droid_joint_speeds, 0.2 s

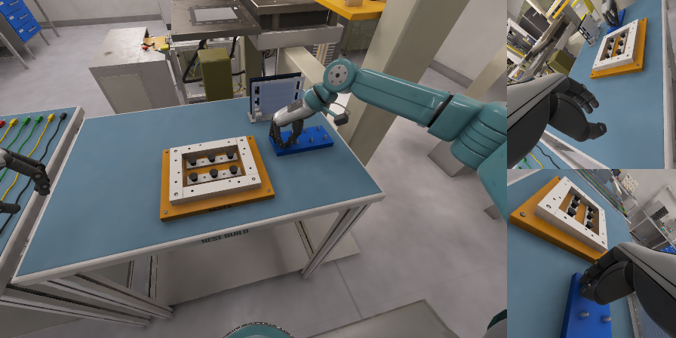R joints 83 46 -76 79 104 -60 -45, 576 -210 33, 1 2 -100, 35 94 2, 3, tips 15 35 124, 24 52 126, 6 54 125. L joints 119 85 -104 118 103 -56 -14, 450 320 137, 3 -3 -100, -70 71 -4, 29, tips 15 -25 124, 23 -69 125, 6 -69 126. Torso joints 257. Base. Head -14 50. Camera 163 -18 447, 63 -16 -76, -24 -97 0

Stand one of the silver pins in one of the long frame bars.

[0.05, 0.01, 0.02, 0.03, 0.00, -0.05, 0.05, 1.00, 0.000, 0.000, 0.000, 0.000, 0.000, 0.000, 0.000, 0.000, 0.000, 0.00, 0.00, 0.00, 0.00, 0.00, 0.00, 0.00, 0.69, 0.000, 0.000, 0.000, 0.000, 0.000, 0.000, 0.000, 0.000, 0.000, 0.000, 0.000, 0.000, 0.00, 0.00, 0.00]
